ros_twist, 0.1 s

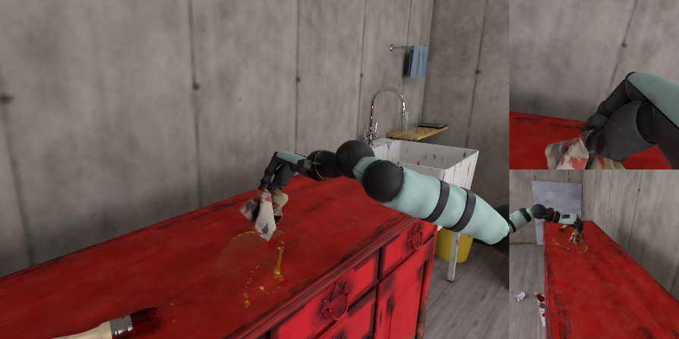R 653 279 1078, 58 23 -78, 80 -34 49, 0, tips 13 40 125, 21 51 126, 5 53 127, -10 42 119, -28 48 109. Base. Camera 85 899 1360, 67 -69 -27, -72 -69 -1

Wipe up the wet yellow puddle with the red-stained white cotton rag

twist: {linear: {x: -0.084, y: 0.192, z: 0.008}, angular: {x: 0.00, y: 0.02, z: 0.30}}
gripper: {position: 0.000}
thumb: {thumb_x: 0.000, thumb_y: 0.000, thumb_z: 0.000}
index: {index_x: 0.000, index_y: 0.000, index_z: 0.000}
middle: {middle_x: 0.000, middle_y: 0.000, middle_z: 0.000}
ring: {ring_x: 0.000, ring_y: 0.000, ring_z: 0.000}
little: {little_x: 0.000, little_y: 0.000, little_z: 0.000}
cmd_vel: {linear: {x: 0.000, y: 0.000}, angular: {z: 0.00}}
